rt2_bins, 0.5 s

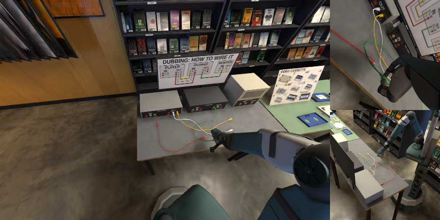R 419 304 62, 21 -21 -96, 44 89 -9, 1, tips 18 35 106, 19 56 108, 7 45 63. Base. Head 57 51. Camera -19 236 750, 34 52 -78, 84 -54 0

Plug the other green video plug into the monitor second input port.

0 138 138 149 101 127 167 255 128 128 128 128 128 128 128 128 128 128 128 128 128 128
